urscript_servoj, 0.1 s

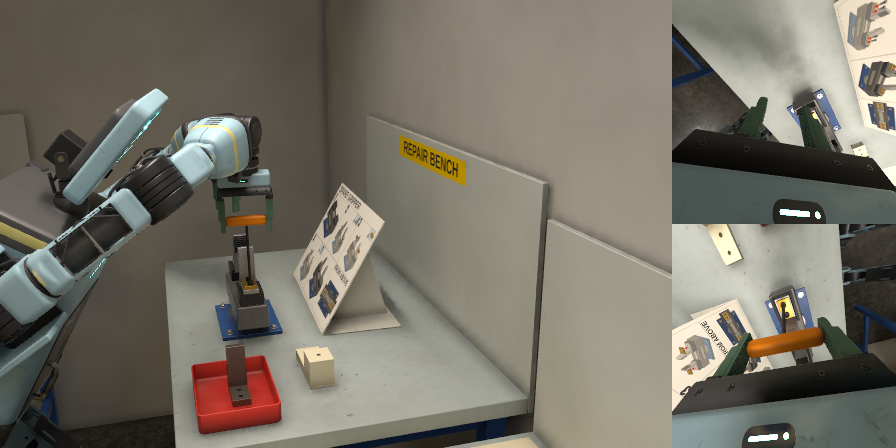R joints 155 -4 -96 64 -55 97 -25, 476 73 1132, 0 1 -100, -100 -7 0, 89. L joints 151 70 -88 109 -68 115 -81, 410 381 1101, 0 0 -100, 82 -58 0, 46. Torso joints 363. Base. Camera 568 -1381 1546, 7 96 -28, 100 -8 -2
servoj([2.7118, -0.0645, -1.6790, 1.1243, -0.9514, 1.7009, -0.4405]) # right
rq_move(48) # right
servoj([2.6423, 1.2145, -1.5418, 1.9039, -1.1922, 2.0037, -1.4073]) # left
rq_move(149) # left
set_torso([0.363])
set_base([0.000, 0.000, 0.0000])

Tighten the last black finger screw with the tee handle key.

servoj([2.7481, -0.0705, -1.7401, 1.1203, -0.8891, 1.6659, 0.0384]) # right
rq_move(71) # right
servoj([2.6422, 1.2155, -1.5418, 1.9044, -1.1923, 2.0037, -1.4078]) # left
set_base([0.000, 0.000, 0.0001])
